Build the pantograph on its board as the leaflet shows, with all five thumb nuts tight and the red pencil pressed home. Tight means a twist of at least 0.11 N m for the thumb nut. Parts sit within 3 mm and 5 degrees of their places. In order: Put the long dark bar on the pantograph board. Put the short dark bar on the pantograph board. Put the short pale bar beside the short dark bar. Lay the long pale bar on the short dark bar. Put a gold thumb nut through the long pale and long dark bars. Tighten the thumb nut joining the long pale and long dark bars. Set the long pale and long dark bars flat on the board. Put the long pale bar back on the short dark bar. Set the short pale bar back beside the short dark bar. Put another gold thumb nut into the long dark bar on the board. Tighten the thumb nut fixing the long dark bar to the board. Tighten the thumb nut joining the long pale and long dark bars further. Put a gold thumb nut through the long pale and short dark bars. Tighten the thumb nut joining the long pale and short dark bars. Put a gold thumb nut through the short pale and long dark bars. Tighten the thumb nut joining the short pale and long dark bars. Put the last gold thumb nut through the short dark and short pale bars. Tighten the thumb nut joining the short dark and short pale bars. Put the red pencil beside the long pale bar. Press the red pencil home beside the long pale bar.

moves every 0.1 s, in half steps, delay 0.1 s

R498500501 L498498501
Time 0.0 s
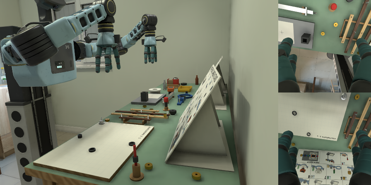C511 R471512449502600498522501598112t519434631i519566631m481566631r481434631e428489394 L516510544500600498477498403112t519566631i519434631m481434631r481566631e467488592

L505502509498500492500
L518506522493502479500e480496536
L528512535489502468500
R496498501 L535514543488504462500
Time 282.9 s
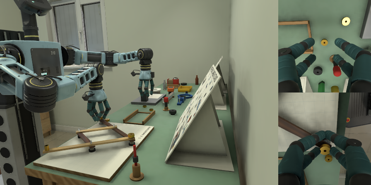C511 R449570473503600502410501544000t519496630i519506631m481517631r481484630e422525401 L508556529500600502543498590036t519526631i519474631m481474631r481526631e452507582

R490500503501550502500
R490500503500550500500
R491498505500550500500e504494501
R493498504500550500500e508482498
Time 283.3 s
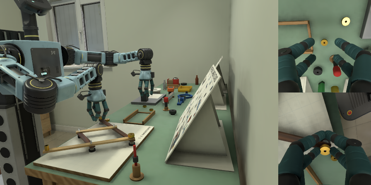C511 R448571474502600501427501568000t519496630i519506631m481517630r481484630e422527402 L508556529500600502543498590036t519526631i519474631m481474631r481526631e452507582

R493498504500550500500
R493500504500550500500
R494500506500550500500
R494498506500550500500
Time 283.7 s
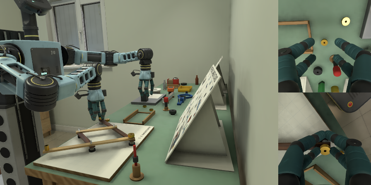C511 R448571475503600500450501586000t519496630i519506631m481517631r481484630e423525402 L508556529500600502543498590036t519526631i519474631m481474631r481526631e452507582

R496498506500548500500
R495498504500534500500
hold
hold
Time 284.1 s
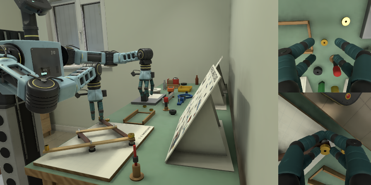C511 R448570476503600499475501597000t519496630i519506631m481517631r481484630e423527404 L508556529500600502543498590036t519526631i519474631m481474631r481526631e452507582

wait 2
Rt500507496i500487493m500488495r500512495
Rt500496499i500499497m500496498r500503498
Rt500484501i500514500m500504500r500494500
Rt500481501i500519501m500507501r500491501
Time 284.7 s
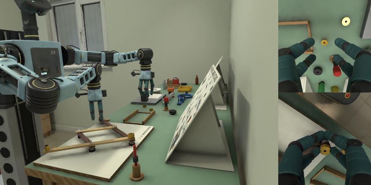C511 R448570476503600499477501597000t519492630i519507630m481518630r481483630e423527404 L508556529500600502543498590036t519526631i519474631m481474631r481526631e452507582

Rm500508501r500491501
Rm500505501r500495501
Rm500502500
hold
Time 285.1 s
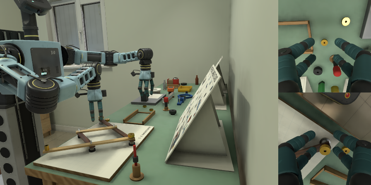C511 R447570476503600499477501597033t519475631i519525631m481525631r481475631e423527404 L508556529500600502543498590036t519526631i519474631m481474631r481526631e452507582

R499498503t500489500i500512500m500511500r500489500
R499498509t500488500i500512500m500512500r500488500
R499498511500476500500
R499498509500434500500
R499498503502396499500
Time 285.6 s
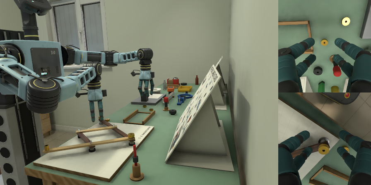C511 R448570477503600499475501597054t519464631i519535631m481535631r481465631e423527405 L508556529500600502543498590036t519526631i519474631m481474631r481526631e452507582

R498498501501374497500
R497498499499368498500
R496500499499366498500
R497500499500366500500
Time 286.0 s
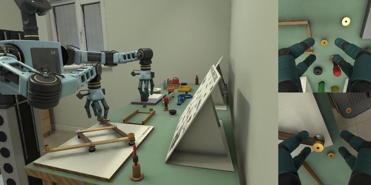C511 R447570478503600502421501561057t519463631i519536631m481537631r481463631e425523404 L508556529500600502543498590036t519526631i519474631m481474631r481526631e452507582

R497498499500366500500
R497498499500366500500
R497498499499366498500
R497500499499366498500
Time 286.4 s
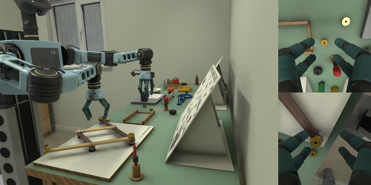C511 R446570477501600503401502488057t519463631i519537631m481537631r481463631e426518403 L508556529500600502543498590036t519526631i519474631m481474631r481526631e452507582

R499498498499366498500
R499498498500366500500
R499498498500366500500
R497500499500366500500
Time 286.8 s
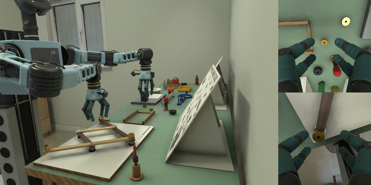C511 R446570477499600503439502421057t519463631i519537631m481537631r481463631e427515403 L508556529500600502543498590036t519526631i519474631m481474631r481526631e452507582

R497498499500366500500
R497498499500366500500
R497498499499366498500
R497500499502366499500
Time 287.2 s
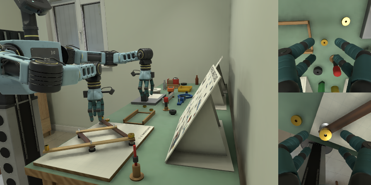C511 R446570476497600501512501401057t519463631i519537631m481537631r481463631e428511403 L508556529500600502543498590036t519526631i519474631m481474631r481526631e452507582

R498500501502366499500
R500500500500366500500
R500498500499366498500
R498498501499364498500
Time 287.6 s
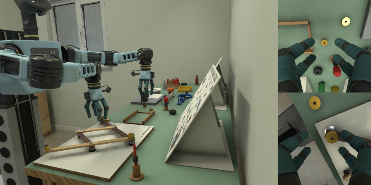C511 R447570476498600499579502439057t519463631i519537631m481537631r481463631e428509403 L508556529500600502543498590036t519526631i519474631m481474631r481526631e452507582

R496500499500364500500
R497500499500366500500
R499498498500366500500
R499498498500366500500
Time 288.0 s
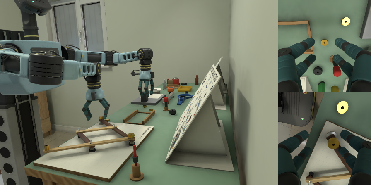C511 R448570476499600498599501513057t519463631i519537631m481537631r481463631e429506403 L508556529500600502543498590036t519526631i519474631m481474631r481526631e452507582

R497498499500366500500
R496500501499386498500t500505500i500495500m500495500r500505500
R497502503499422498500
R498502507497456499500t500503500i500498500m500498500r500502500
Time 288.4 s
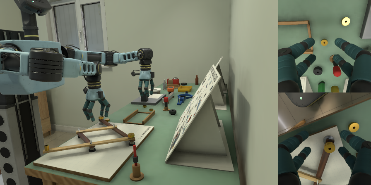C511 R448570477501600498563501578055t519464631i519536631m481536631r481464631e429504403 L508556529500600502543498590036t519526631i519474631m481474631r481526631e452507582

R499502509498476501500t500505499i500493499m500492499r500508499
R499500509498484501500t500505500i500495500m500495500r500505500
Rt500505500i500495500m500495500r500505500
Rt500504500i500495500m500495500r500505500
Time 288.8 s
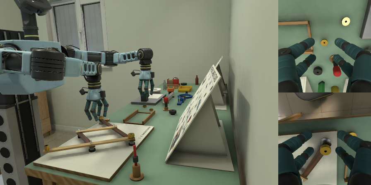C511 R448571479502600497544502590043t519471631i519529631m481529631r481471631e430504405 L508556529500600502543498590036t519526631i519474631m481474631r481526631e452507582

Ri500495499m500495499r500505499
Rt500507498i500489497m500489497r500511497
Rt500502499i500496499m500497499r500503499
R497500499t500502501i500500501m500500501r500500501
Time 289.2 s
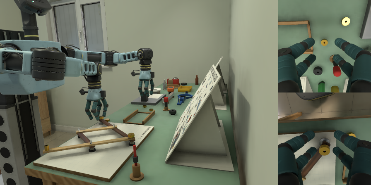C511 R448571479502600497543502590031t519476630i519523630m481523630r481477630e430504405 L508556529500600502543498590036t519526631i519474631m481474631r481526631e452507582

R497502499t500501500i500498500m500498500r500502500
Rt500502501i500498501m500498501r500502501
R497502499t500504501i500497501m500497501r500503501
Rt500503501i500497501m500497501r500503501
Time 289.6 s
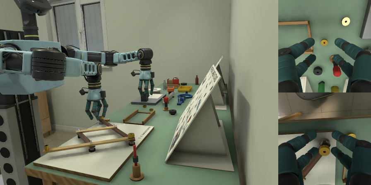C511 R448571479502600497543502590026t519478630i519520630m481520630r481480630e430504405 L508556529500600502543498590036t519526631i519474631m481474631r481526631e452507582

Rt500505500i500496500m500496500r500504500
Rt500506500i500495500m500495500r500505500
Rt500505500i500495500m500499500r500499500
Rt500505500i500495500m500501500r500499500
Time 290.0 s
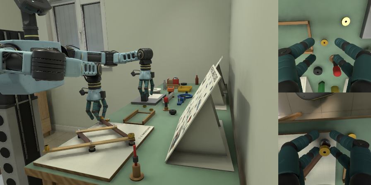C511 R448571479502600497543502590016t519484631i519516631m481518631r481482631e430504405 L508556529500600502543498590036t519526631i519474631m481474631r481526631e452507582

Rt500505500i500495500
Rt500505500i500495500
Rt500505500i500495500
Rt500505500i500495500m500499500
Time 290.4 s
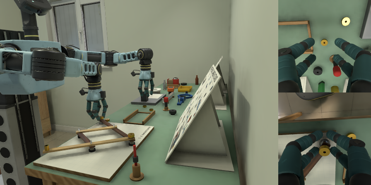C511 R448571479502600497543502590005t519489631i519511631m481519631r481481631e430504405 L508556529500600502543498590036t519526631i519474631m481474631r481526631e452507582

Rt500501500i500499500m500498500r500502500
Rt500504498i500494497m500492498r500509498
Rt500508496i500488494m500486495r500514495
Rt500510495i500484492m500482493r500518493
Rm500483493
hold
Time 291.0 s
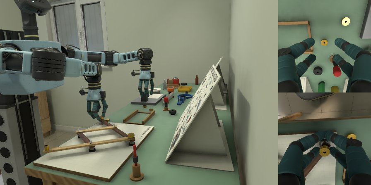C511 R448571479502600497543502590000t519495630i519506630m481516631r481483631e430504405 L508556529500600502543498590036t519526631i519474631m481474631r481526631e452507582

hold
R501498502502516499500
R501500504500534500500
R504500505500546500500
R504498505500550500500
R506498504499550498500
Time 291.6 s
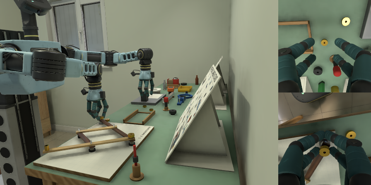C511 R448571480501600497556502583000t519495630i519506630m481516631r481483631e430505406 L508556529500600502543498590036t519526631i519474631m481474631r481526631e452507582

R506498504499550498500
R508498504499550498500
R507498502502550499500
R507498502502552499500
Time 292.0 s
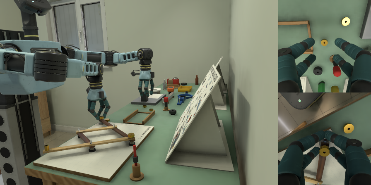C511 R449571480501600496577502563000t519495630i519506630m481516631r481483631e431505407 L508556529500600502543498590036t519526631i519474631m481474631r481526631e452507582

R507498502500552500500
R509498501500550500500
R508498499500550500500
R506498500499550498500
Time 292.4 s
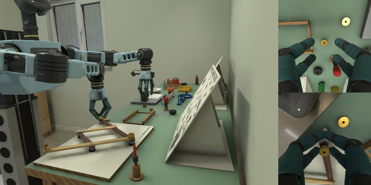C511 R451571481499600497593502537000t519495630i519506630m481516631r481483631e431506408 L508556529500600502543498590036t519526631i519474631m481474631r481526631e452507582

R506500498499550498500
R506500498499550498500
R506498498500550500500
R505498496500550500500
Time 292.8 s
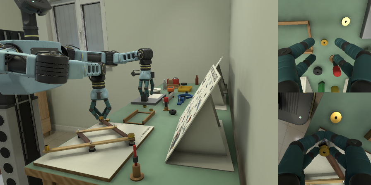C511 R452571481499600497600502509000t519495630i519506630m481516631r481483631e431507408 L508556529500600502543498590036t519526631i519474631m481474631r481526631e452507582

R505498496500550500500
R505498496499550498500
R505498496499550498500
R505498496500550500500
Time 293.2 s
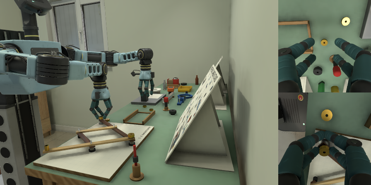C511 R453571480498600497598502480000t519495630i519506630m481516631r481483631e431508408 L508556529500600502543498590036t519526631i519474631m481474631r481526631e452507582

R504498494500550500500
R504498494500552500500
R504498492499552498500
R504500492500550500500
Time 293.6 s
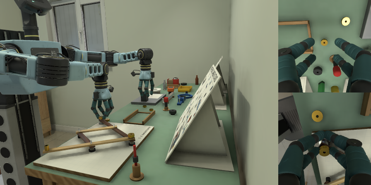C511 R454571480497600498588502452000t519495630i519506630m481516631r481483631e431508408 L508556529500600502543498590036t519526631i519474631m481474631r481526631e452507582

R502500493500550500500
R502500493500550500500
R502498493499550498500
R501498491499550498500
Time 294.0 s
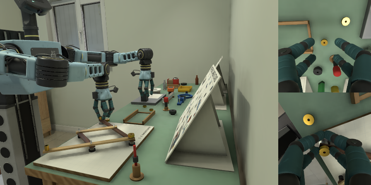C511 R455571479496600499570502428000t519495630i519506630m481516631r481483631e431509408 L508556529500600502543498590036t519526631i519474631m481474631r481526631e452507582

R501498491500550500500
R499498490500550500500
R499500490500550500500
R499500490500550500500
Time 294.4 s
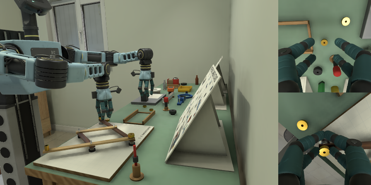C511 R456571478496600500546501411000t519495630i519506630m481516631r481483631e430510407 L508556529500600502543498590036t519526631i519474631m481474631r481526631e452507582

R499498490500550500500
R497498490500550500500
R497498490499550498500
R497498490499550498500
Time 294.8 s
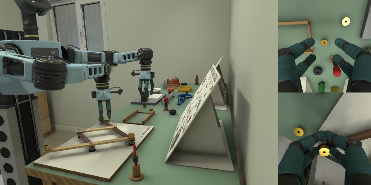C511 R456571476496600501518501402000t519495630i519506630m481516631r481483631e429511406 L508556529500600502543498590036t519526631i519474631m481474631r481526631e452507582

R498498492500548500500
R498498494500534500500
hold
hold
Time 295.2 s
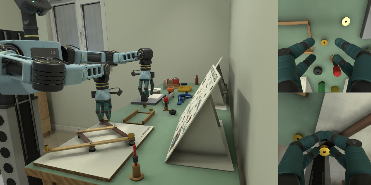C511 R455571475497600501490501400000t519495630i519506630m481516631r481483631e429512405 L508556529500600502543498590036t519526631i519474631m481474631r481526631e452507582

R497500499
hold
hold
R497498497500516500500
R496498493500534500500
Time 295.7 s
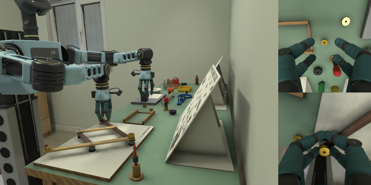C511 R455571475497600501488501401000t519495630i519506630m481516631r481483631e429512405 L508556529500600502543498590036t519526631i519474631m481474631r481526631e452507582

R495498491500546500500
R495498491500550500500
R493498492500550500500
R493498492500552500500
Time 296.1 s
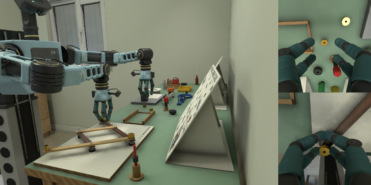C511 R455571474498600502463501407000t519495630i519506630m481516631r481483631e428512404 L508556529500600502543498590036t519526631i519474631m481474631r481526631e452507582

R493498492500550500500
R491500492500550500500
R492500494500550500500
R492500494500550500500
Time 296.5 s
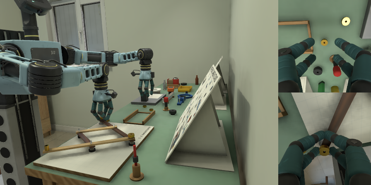C511 R454571473498600503438501422000t519495630i519506630m481516631r481483631e427513402 L508556529500600502543498590036t519526631i519474631m481474631r481526631e452507582

R492498494500550500500
R492498494500550500500
R490498495500550500500
R491498497500550500500
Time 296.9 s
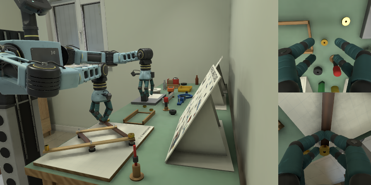C511 R453571473499600503417501444000t519495630i519506630m481516631r481483631e426515401 L508556529500600502543498590036t519526631i519474631m481474631r481526631e452507582

R491500497500550500500
R491500497500550500500
R491498497500550500500
R491498497500552500500
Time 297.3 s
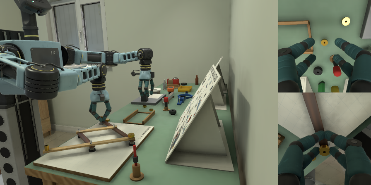C511 R452571472500600503405501470000t519495630i519506630m481516631r481483631e425516400 L508556529500600502543498590036t519526631i519474631m481474631r481526631e452507582

R491498499500552500500
R489498499500550500500
R489498499500550500500
R489498499500550500500
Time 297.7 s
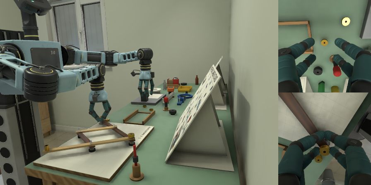C511 R450571472501600503400501500000t519495630i519506630m481516631r481483631e425517400 L508556529500600502543498590036t519526631i519474631m481474631r481526631e452507582

R490498501500550500500
R490500501500550500500
R490500503500550500500
R490500503500550500500
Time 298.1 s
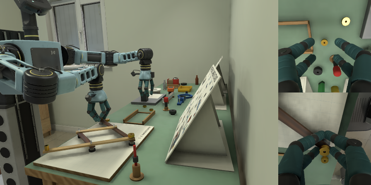C511 R449571473502600502404501529000t519495630i519506630m481516631r481483631e424519400 L508556529500600502543498590036t519526631i519474631m481474631r481526631e452507582

R490500503500550500500
R490500503500550500500
R491500505500550500500
R491500505500550500500
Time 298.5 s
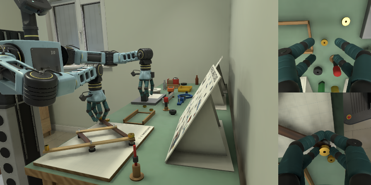C511 R448571474503600502417502556000t519495630i519506630m481516631r481483631e424520400 L508556529500600502543498590036t519526631i519474631m481474631r481526631e452507582

R491500505500550500500
R491500505500550500500
R492500507500550500500
R492500507500550500500
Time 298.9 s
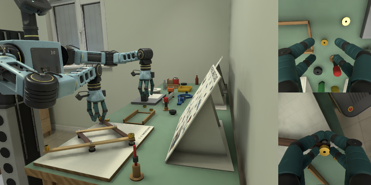C511 R448571475503600500437502577000t519495630i519506630m481516631r481483631e423522401 L508556529500600502543498590036t519526631i519474631m481474631r481526631e452507582

R492500507500550500500
R492498507500550500500
R494498508502550499500
R496498508502548499500
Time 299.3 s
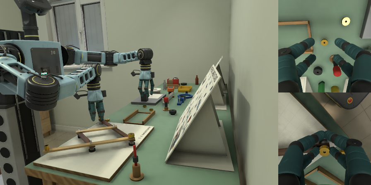C511 R447571476503600499462502592000t519495630i519506630m481516631r481483631e423524403 L508556529500600502543498590036t519526631i519474631m481474631r481526631e452507582

R496498506502534499500
R497498503500518500500
hold
hold
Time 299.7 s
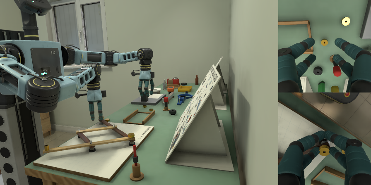C511 R447571477503600499480501598000t519495630i519506630m481516631r481483631e423526404 L508556529500600502543498590036t519526631i519474631m481474631r481526631e452507582

hold
Rt500507496i500489494m500486494r500515494
Rt500496499i500501498m500495498r500506497
Rt500484501i500514501m500505500r500496500
Rt500481501i500519501m500509500r500492500
Rt500486501m500510500r500492500
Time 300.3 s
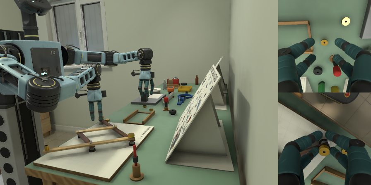C511 R447571477503600499480502598011t519485631i519512630m481518631r481480631e423526404 L508556529500600502543498590036t519526631i519474631m481474631r481526631e452507582

Rm500506500r500495500
Rr500498500
hold
R498498501t500488500i500512500m500511500r500489500
R498496507i500512500m500512500r500488500
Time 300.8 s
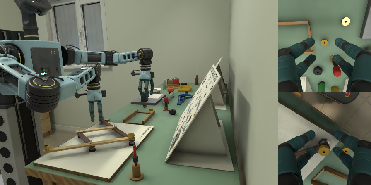C511 R447571477503600499480502598033t519475631i519525631m481525631r481475631e423526404 L508556529500600502543498590036t519526631i519474631m481474631r481526631e452507582

R499494509500476500500i500510500
R500496506500434500500
R499498503500396500500
R498500501500374500500t500499500
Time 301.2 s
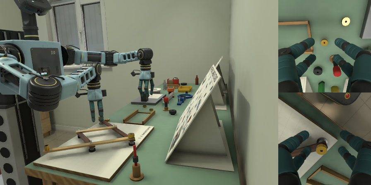C511 R447570478503600499468502595056t519464631i519536631m481536631r481464631e424525405 L508556529500600502543498590036t519526631i519474631m481474631r481526631e452507582

R498500501500368500500
R497500499500364500500
R497498499500364500500
R497498499499364498500
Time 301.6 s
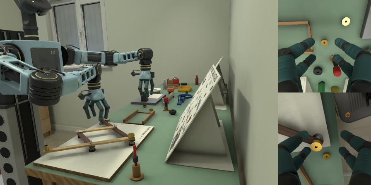C511 R446571478503600502412502547057t519463631i519537631m481537631r481463631e426521404 L508556529500600502543498590036t519526631i519474631m481474631r481526631e452507582

R497498499499366498500
R497500499499366498500
R499500498500366500500
R499498498500364500500
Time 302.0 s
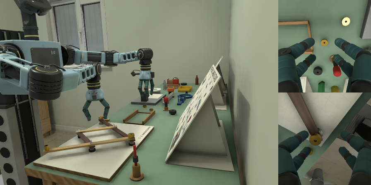C511 R446571478501600503404502471058t519463631i519537631m481537631r481463631e427517403 L508556529500600502543498590036t519526631i519474631m481474631r481526631e452507582

R499498498500364500500
R497498499500364500500
R497498499500366500500
R497500499500366500500
